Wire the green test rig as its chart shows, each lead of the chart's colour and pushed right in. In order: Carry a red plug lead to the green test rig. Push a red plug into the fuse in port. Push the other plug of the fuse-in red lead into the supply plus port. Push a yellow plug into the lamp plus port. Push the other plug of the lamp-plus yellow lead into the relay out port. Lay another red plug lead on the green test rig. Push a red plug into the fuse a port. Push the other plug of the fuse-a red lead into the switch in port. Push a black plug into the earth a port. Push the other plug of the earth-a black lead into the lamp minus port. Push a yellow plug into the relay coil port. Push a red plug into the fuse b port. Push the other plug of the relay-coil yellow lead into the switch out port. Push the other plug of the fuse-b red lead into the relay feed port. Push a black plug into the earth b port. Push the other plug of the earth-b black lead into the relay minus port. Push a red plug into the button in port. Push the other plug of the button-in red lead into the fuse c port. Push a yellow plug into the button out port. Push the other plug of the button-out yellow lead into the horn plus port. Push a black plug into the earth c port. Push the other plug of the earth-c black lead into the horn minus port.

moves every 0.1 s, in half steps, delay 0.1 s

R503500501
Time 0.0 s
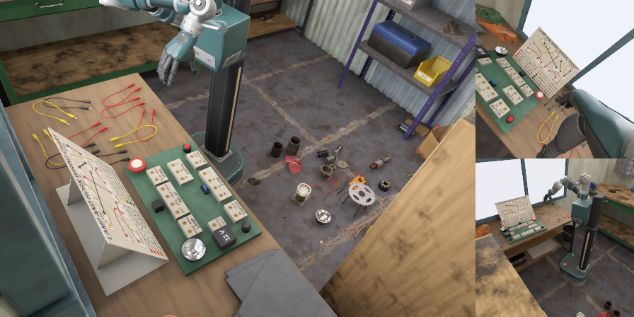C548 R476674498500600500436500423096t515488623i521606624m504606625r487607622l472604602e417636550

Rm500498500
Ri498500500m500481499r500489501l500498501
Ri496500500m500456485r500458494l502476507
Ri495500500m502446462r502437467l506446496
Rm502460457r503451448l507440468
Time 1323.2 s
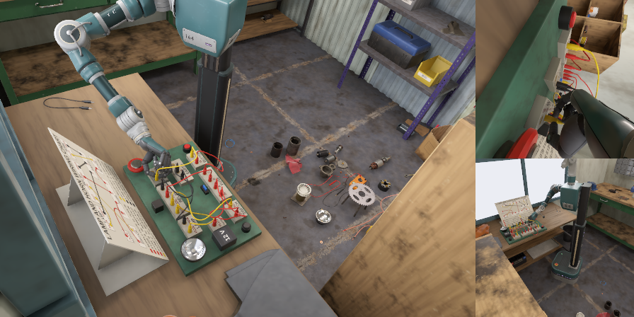C548 R464736436502547412600500502000t518534606i520555608m506544568r491540560l479539554e386666521

hold
Rm500501498l500501498
Rm500501498r500501498
Rt502514493i502486491l500501499
R503502503t502514492i502486490m500501499r500501499
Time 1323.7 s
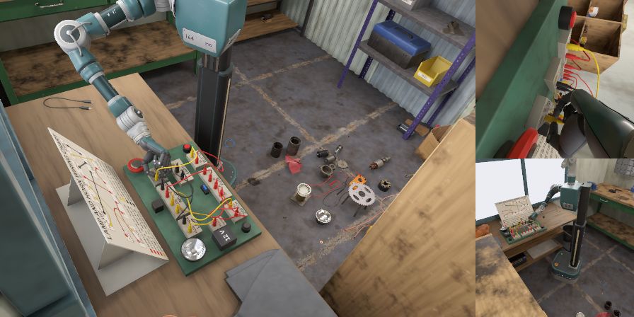C548 R464736436502547412600500502000t518534606i520555608m506544564r490541557l478541551e386666521

R503504503r500502499
Ri503486491
hold
hold
hold
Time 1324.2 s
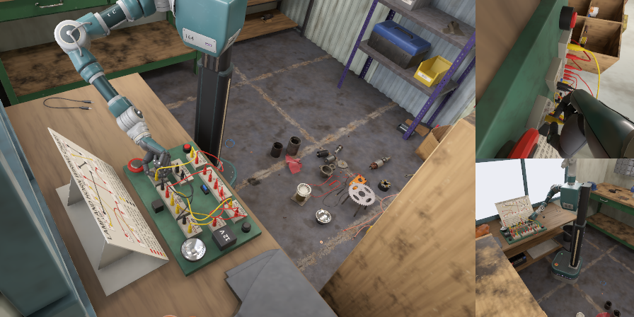C548 R464736436502547412600500502001t517534606i519555608m506545563r490543555l478542551e386666521

hold
R503506501
R503508501
hold
R503508501
hold
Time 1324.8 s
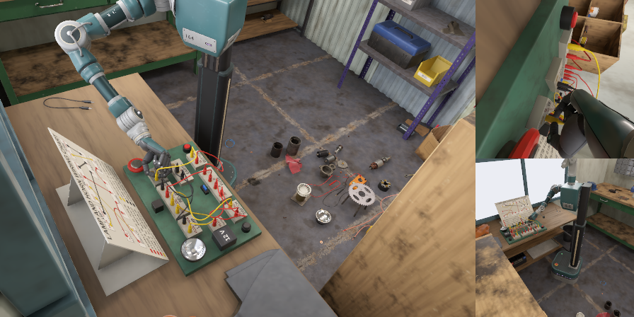C548 R464736436502547412600500502000t517535606i519555608m506545563r490543555l478542551e386667521

hold
hold
R503510503
hold
hold
R503510501
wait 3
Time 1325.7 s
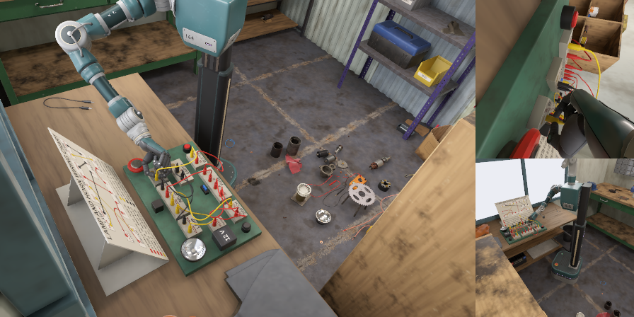C548 R464737436502546411600500502000t517535605i519555607m506545563r490543555l478542551e386667521

R503512503
hold
hold
R503512503
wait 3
R503514503
hold
R503514503
hold
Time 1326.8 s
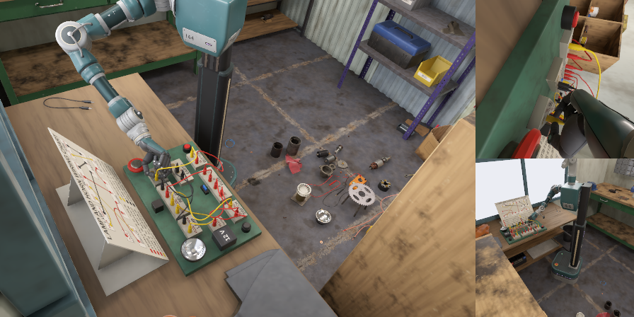C548 R464737436502546411600500502000t516535605i519555607m506545563r490543555l478542551e386668521

R503514503t505514493
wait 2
R503512503
R501510504
R501508504
R501506504
hold
R503504503
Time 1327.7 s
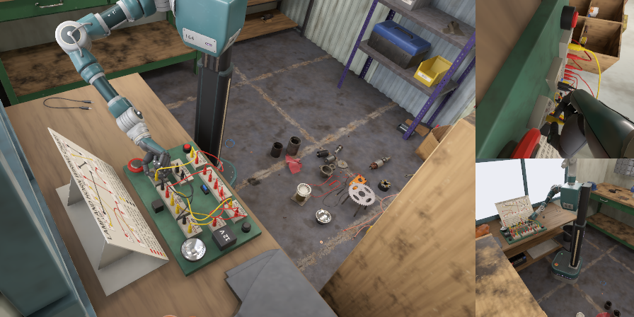C548 R464737436502547412600500502000t517535606i519555608m506545563r490543555l478542551e386667521

hold
R505502502
hold
hold
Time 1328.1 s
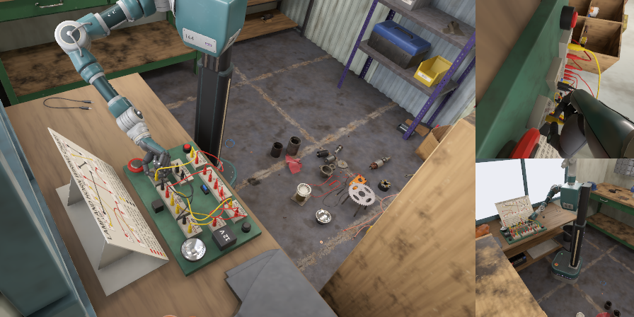C548 R464737436502547412600500502000t517535606i519555608m506545563r490543555l478542551e386667521

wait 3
R503500503
R503498503
hold
hold
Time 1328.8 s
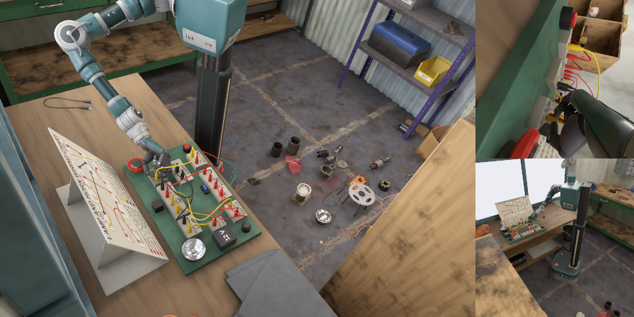C548 R464736436502547412600500502001t518534606i519555608m506545563r490543555l478542551e386666521

hold
hold
hold
R504498501
R505496502
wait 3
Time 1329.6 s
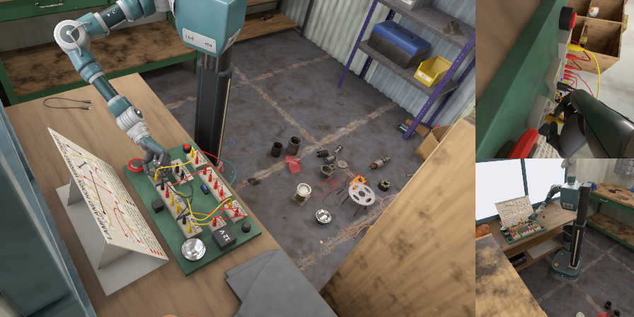C548 R464736436502547412600500502001t518534606i519555608m506545563r490543555l478542551e386666521

hold
hold
R504496501
R504494501
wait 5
R503498501
hold
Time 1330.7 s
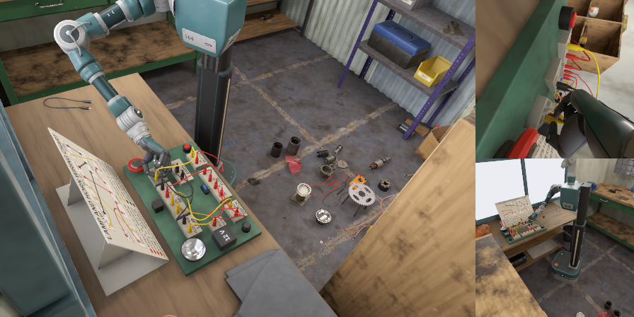C548 R464736436502547412600500503001t519534606i519555608m506545563r490543555l478542551e386666521

hold
hold
Rt501509496i502491495
Rt500502499i500498499
R503498501t500499500i499500500
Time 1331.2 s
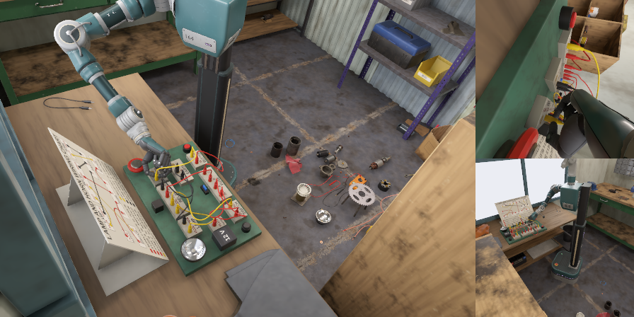C548 R464736436502547412600500503001t519534606i520555608m506545563r490543555l478542551e386666521

Rt500498500i498501499
Rt500498500i499501499
Rt500497500i500502499
Rt499495500i499508500m500499503r500498502l500499501
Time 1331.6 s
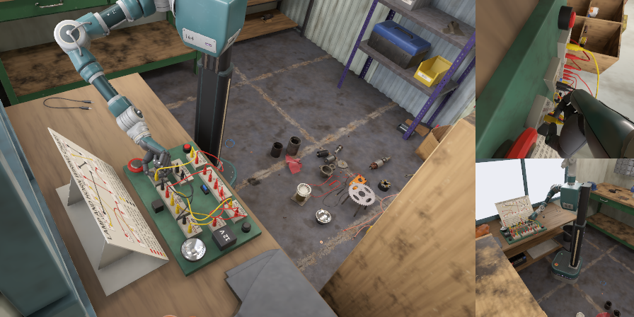C548 R464736436502547412600500502004t519532607i519557608m506545563r490543555l478542551e386666521

Ri499507500m500498507r500499504l500499503
Rt499500500m500498507r500498507l500499503
Ri500501500m500500507l501499505
Rt499503500m500500505r500500504l500500503
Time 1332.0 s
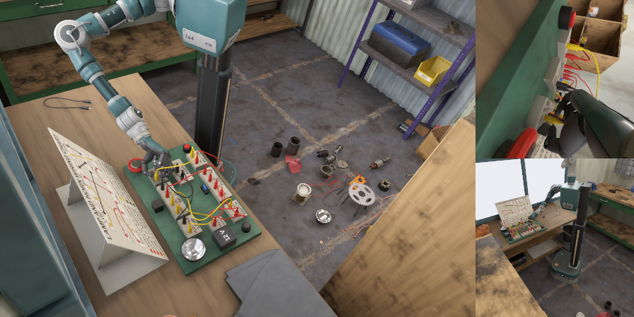C548 R464736436502547412600500502011t518527607i518564608m506543569r490542560l478540554e386666521

Rr500500502l500500503
Rr500500502
Rl500500502
Rr500499502l501499502
hold
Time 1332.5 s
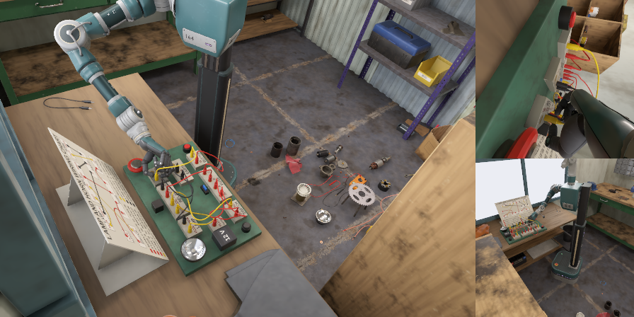C548 R464736436502547412600500502008t517531607i518564608m506543574r490540566l479539559e386666521

hold
R503496508
R503490516
R503482520
R502472518
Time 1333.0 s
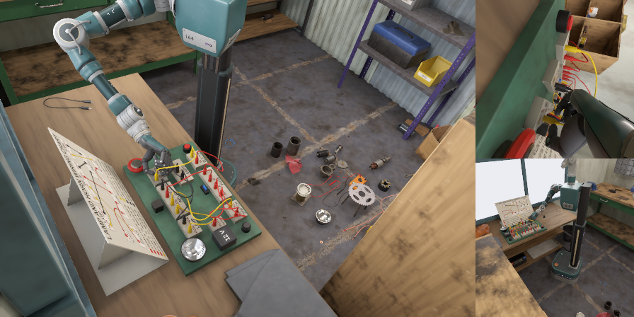C548 R464735438502547412600500502008t517531607i518564608m506543574r490540566l479539560e385665521

R501466516
R503464516504502501500
R503464516507504502500
R505462515509506501500
